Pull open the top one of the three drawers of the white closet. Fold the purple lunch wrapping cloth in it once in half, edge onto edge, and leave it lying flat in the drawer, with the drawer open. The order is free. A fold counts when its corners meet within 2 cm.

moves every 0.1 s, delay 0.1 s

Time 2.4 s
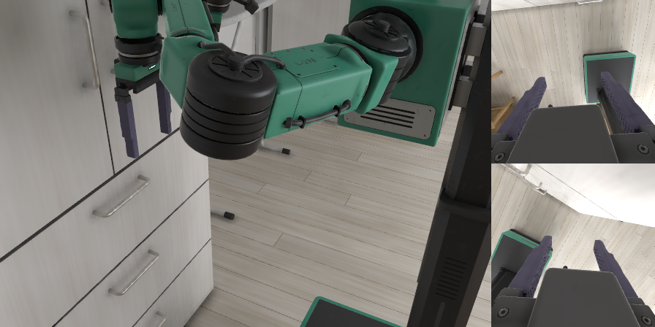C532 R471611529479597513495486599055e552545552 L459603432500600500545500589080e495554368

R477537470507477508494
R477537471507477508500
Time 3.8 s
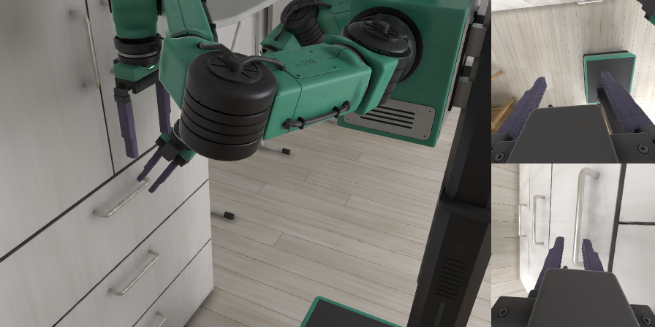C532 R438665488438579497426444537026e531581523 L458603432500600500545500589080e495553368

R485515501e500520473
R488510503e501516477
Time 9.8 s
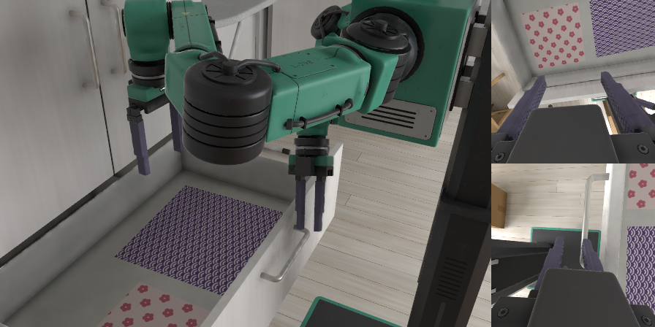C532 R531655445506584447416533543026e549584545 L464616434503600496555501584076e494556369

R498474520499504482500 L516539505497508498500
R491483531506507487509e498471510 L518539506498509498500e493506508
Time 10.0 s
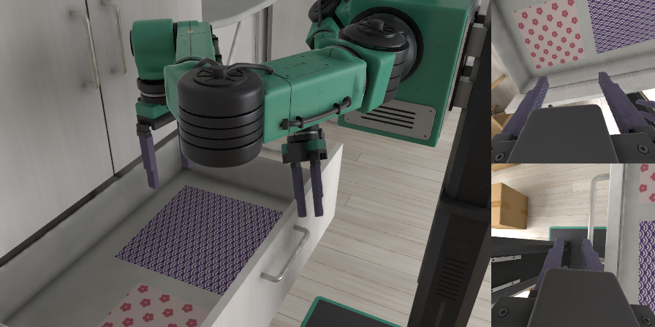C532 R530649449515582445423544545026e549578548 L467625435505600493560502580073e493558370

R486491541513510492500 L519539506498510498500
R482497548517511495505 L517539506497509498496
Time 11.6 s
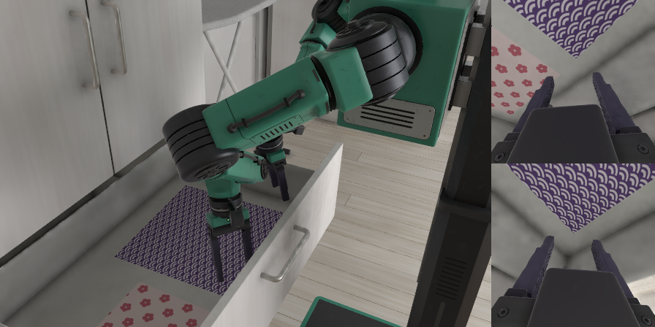C532 R524691517521597507465501594055e554583549 L494694445511595472592500538056e484588406

R518530507e509518496 L505521501500503500500
R510523503 L503516501
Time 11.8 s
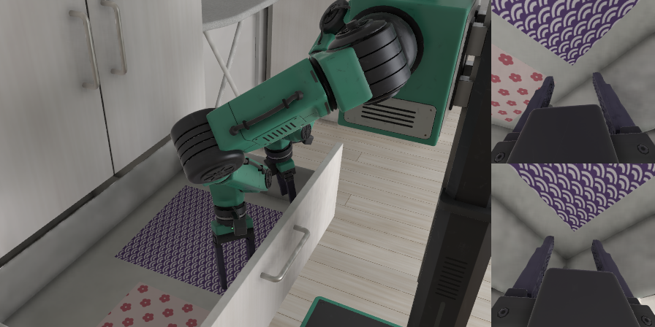C532 R528698519521598507465500594055e557587549 L495699445511595471593500536056e486591409

R504514500 L502511500
R501507499 L500505500
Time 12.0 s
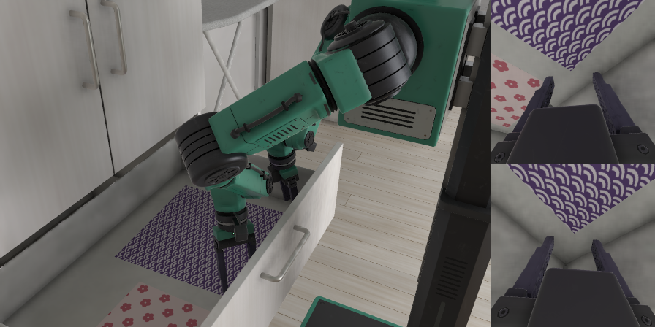C532 R529702519521598507465500594055e557589548 L496702446511595471593500536056e487592410

hold
hold
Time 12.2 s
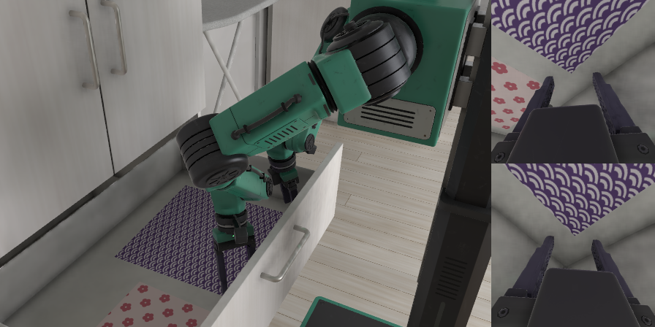C532 R529702519521598507465500594055e557590547 L496702446511595471593500536056e487593410

hold
hold
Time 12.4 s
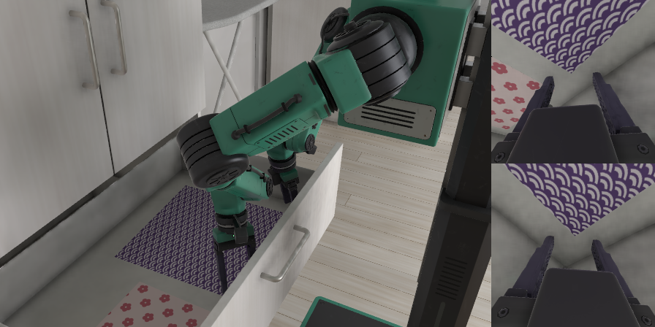C532 R529702519521598507465500594055e557590547 L496702446511595471593500536056e487592410

hold
L501499499
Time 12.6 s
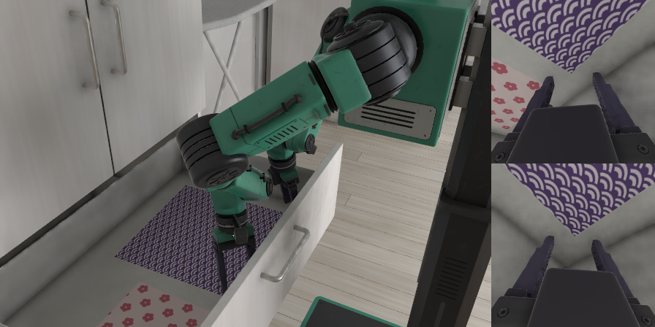C532 R529702519521598507465500594055e557590547 L496702446511595471593500536056e487592410

R499500499
hold
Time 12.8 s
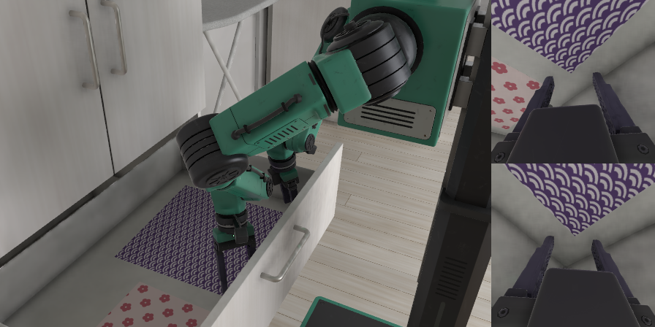C532 R529702519521598507465500594055e556590547 L496702445511595472593500536056e487592410

hold
hold
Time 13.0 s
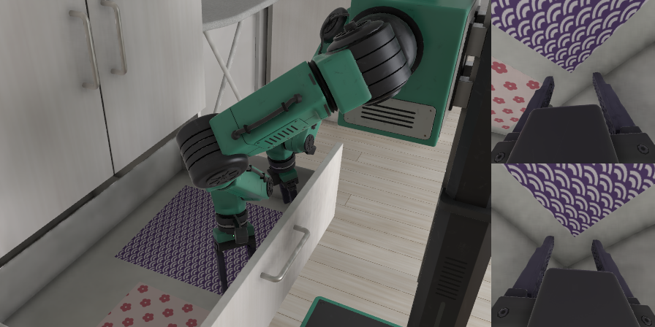C532 R529702519521598507465500594055e556590547 L496702445511595472593500536056e487592410

R501503501 L501504499
R501508502 L501508498
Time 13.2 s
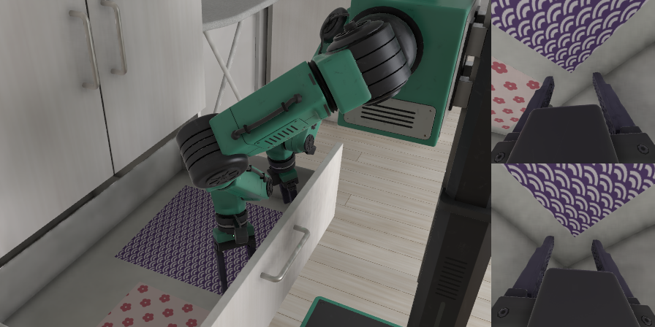C532 R529703519521598507465500594055e556590547 L496703445511595471593500536056e487593410

R501509501500499500500 L501508498
R501508500e501508495 L500507499
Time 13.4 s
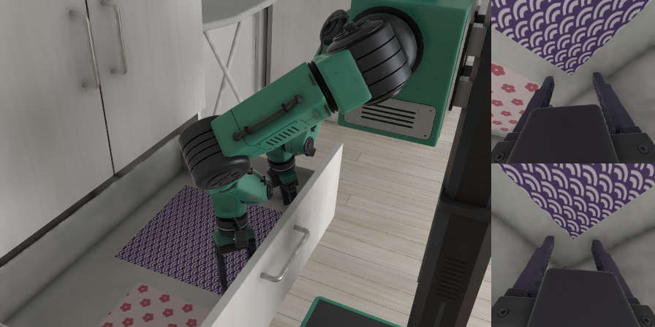C532 R529705520521598507465500594055e556591546 L496705445511595471593500536056e488593410

R501507500e503509495 L501508500
R501506500e503509495 L501507500
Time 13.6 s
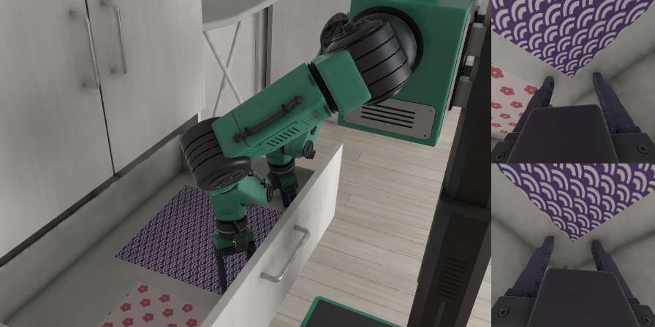C532 R529707520521598508464500593055e557593545 L496707445511595471593500536056e489595411

R501504500e502506497
L501501499
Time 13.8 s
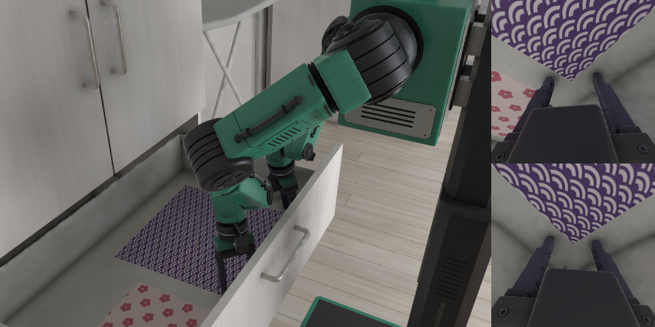C532 R529708520521598508464500593055e558594544 L496708445511595471593500536056e489595412

R500499499 L500500499
R500499499
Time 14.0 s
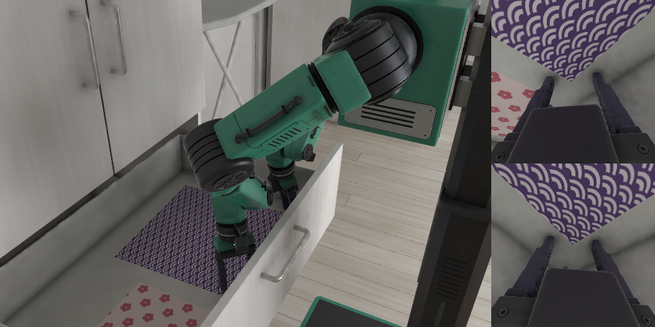C532 R529708520521598508464500593055e558594544 L496708445511595471593500536056e489596412

R500499499500500500492 L500499500500500500491
R500500499 L500500501
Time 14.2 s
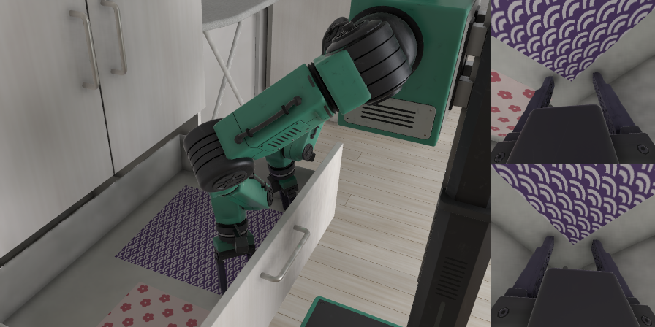C532 R529708520521598508464500593055e558594544 L496708445511595471593500536049e489596412

R500501499500500500483 L501501501500500500489
hold
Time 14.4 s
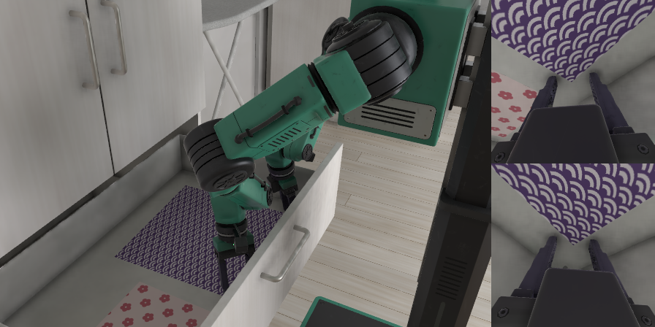C532 R529708520521598508464500593038e557595544 L496708445511595471593500536038e489596412

R501500500500500500490 L501500499500500500490
R500500499 L501500500
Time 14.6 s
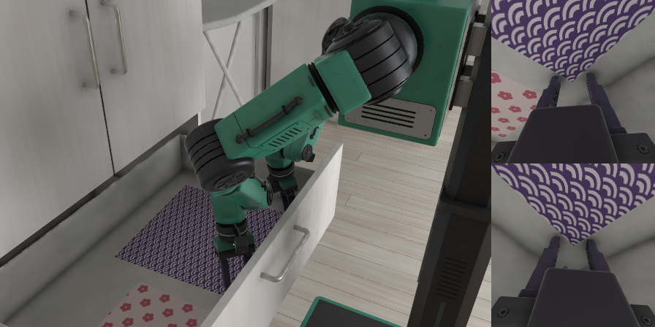C532 R529708520521598508464500593028e557595544 L496708445511595471593500536028e489596412

R500500498500500500490 L500500500500500500490
hold
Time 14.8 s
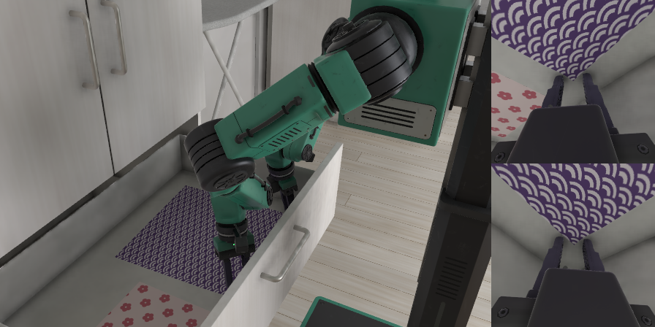C532 R529708520521598508464500593018e557595544 L496708445511595471593500536018e489596412

R501500499500500500491 L501500500500500500491
hold
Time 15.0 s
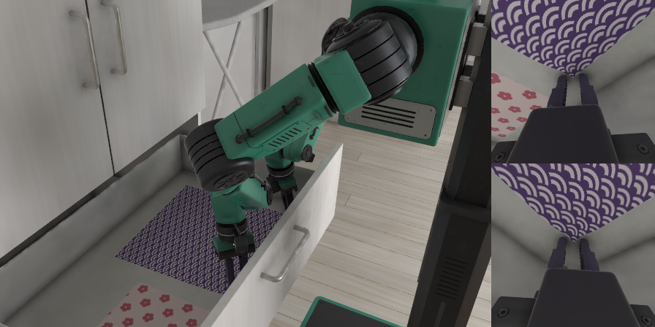C532 R529708519521598508464500593009e557595544 L496708445511595471593500536008e489596413

R501500499 L501500501
R500500499500500500495 L501500501500500500495
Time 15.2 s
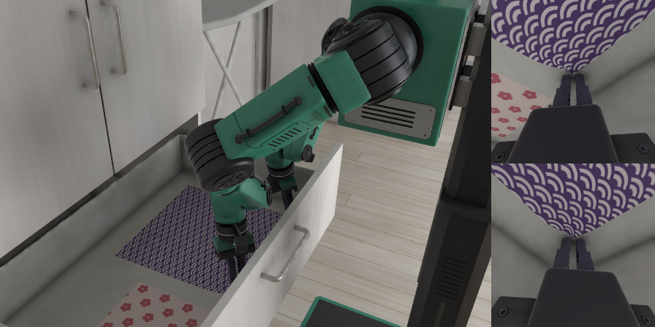C532 R529708519521598508464500593009e557595544 L496708445511595471593500536008e489596413

R501500499 L501500500
hold
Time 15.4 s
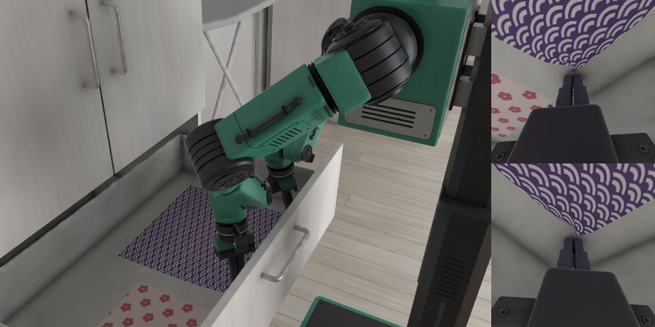C532 R529708519521598508464500593002e557595543 L496708446511595471593500536002e489596413

L501500499
hold
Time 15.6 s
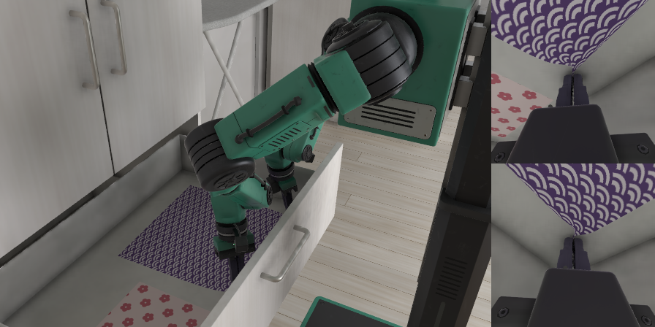C532 R529708519521598508464500593002e557595544 L496708446511595471593500536002e489596413

hold
hold
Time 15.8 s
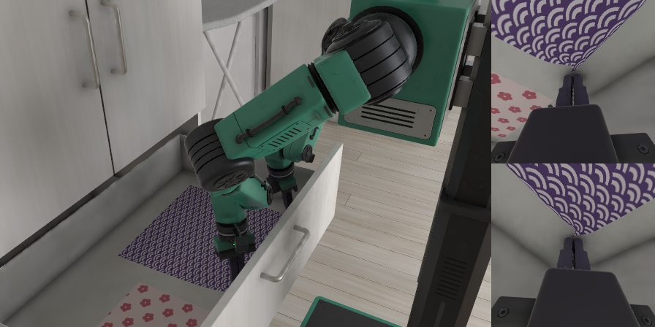C532 R529708519521598508464500593002e557595544 L496708446511595471593500536002e489596413

hold
hold
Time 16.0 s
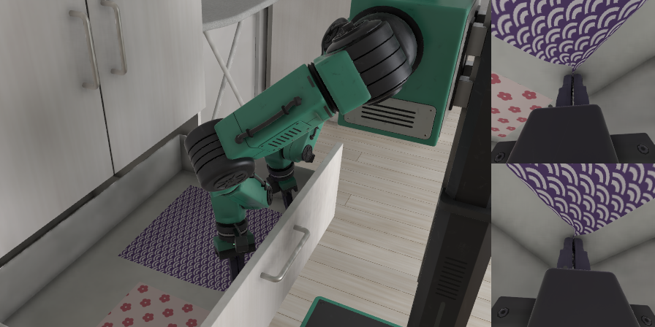C532 R529708519521598508464500593002e557595544 L496708446511595471593500536002e489596413

hold
hold
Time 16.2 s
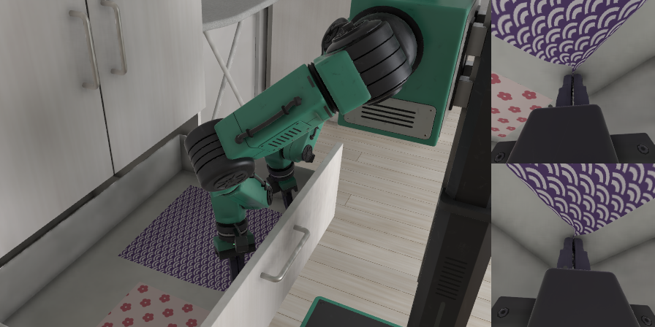C532 R529708519521598508464500593002e557595544 L496708446511595471593500536002e489596413

hold
hold
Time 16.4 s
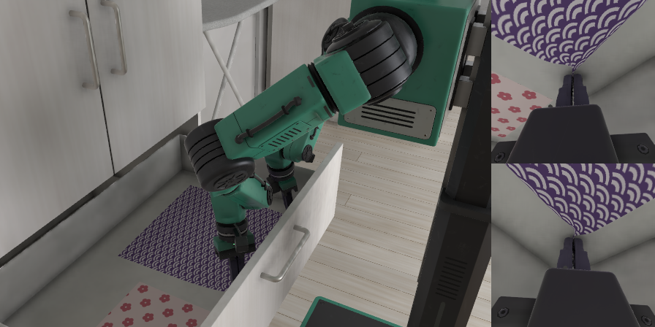C532 R529708519521598508464500593002e557595544 L496708446511595471593500536002e489596413

hold
hold
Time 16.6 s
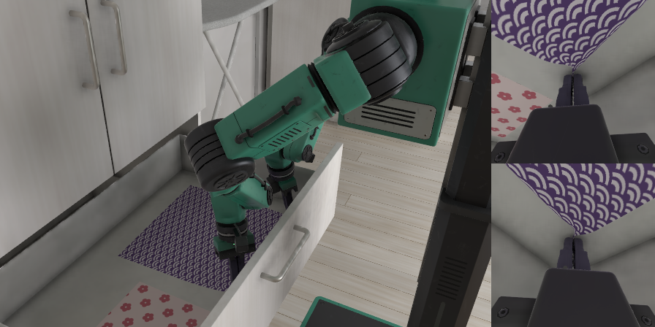C532 R529708519521598508464500593002e557595544 L496708446511595471593500536002e489596413

hold
hold
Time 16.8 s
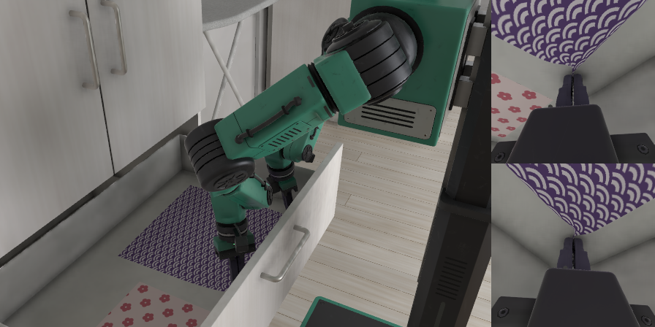C532 R529708519521598508464500593002e557595544 L496708446511595471593500536002e489596413

hold
hold
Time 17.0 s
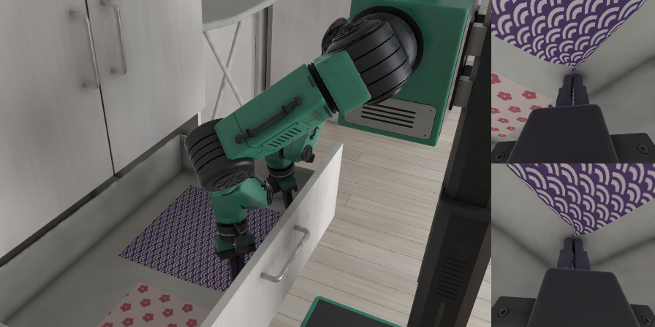C532 R529708519521598508464500593002e557595544 L496708446511595471593500536002e489596413

hold
hold
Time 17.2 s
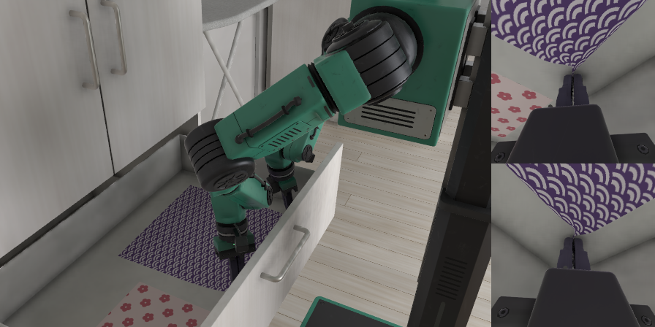C532 R529708519521598508464500593002e557595544 L496708446511595471593500536002e489596413

hold
hold
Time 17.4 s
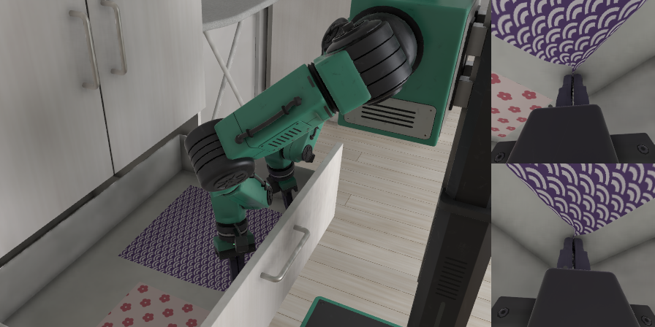C532 R529708519521598508464500593002e557595544 L496708446511595471593500536002e489596413

hold
hold
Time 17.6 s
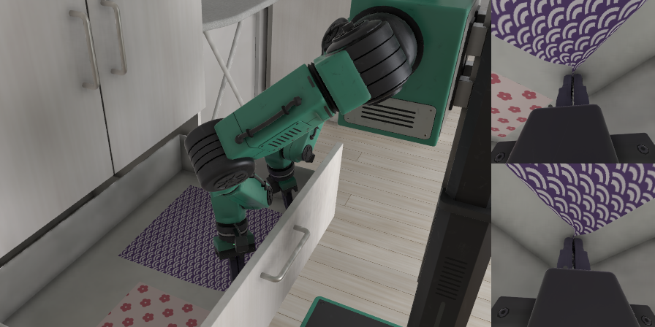C532 R529708519521598508464500593002e557595544 L496708446511595471593500536002e489596413

hold
hold
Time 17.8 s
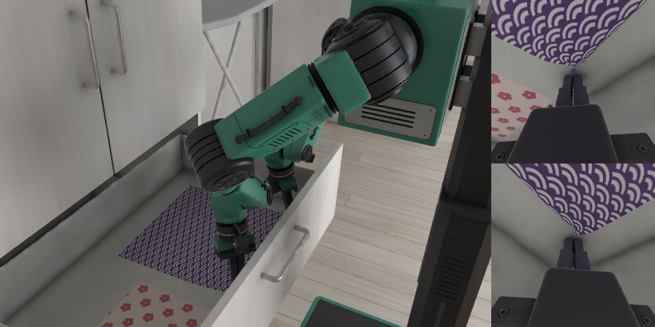C532 R529708519521598508464500593002e557595544 L496708446511595471593500536002e489596413

hold
hold
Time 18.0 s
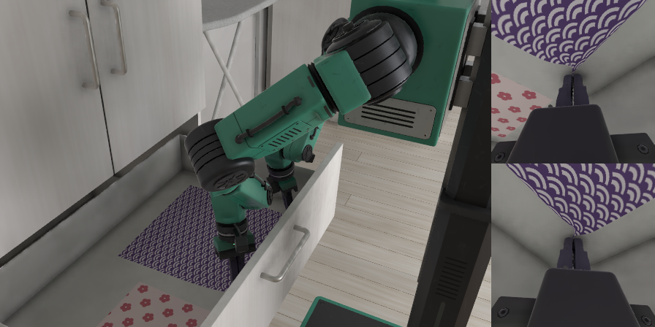C532 R529708519521598508464500593002e557595544 L496708446511595471593500536002e489596413

hold
hold
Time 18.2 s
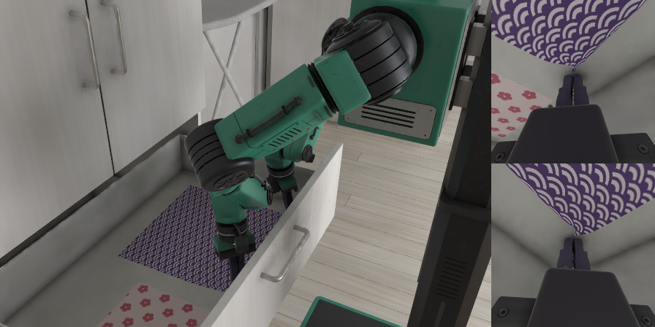C532 R529708519521598508464500593002e557595544 L496708446511595471593500536002e489596413

hold
hold
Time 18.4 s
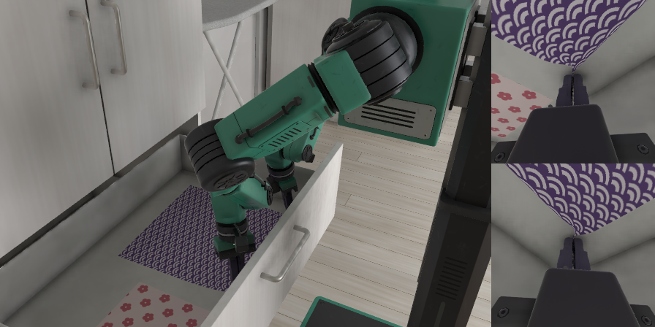C532 R529708519521598508464500593002e557595544 L496708446511595471593500536002e489596413

hold
hold
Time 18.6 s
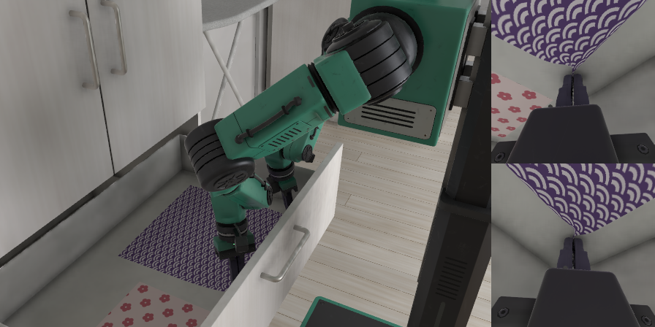C532 R529708519521598508464500593002e557595544 L496708446511595471593500536002e489596413

hold
hold
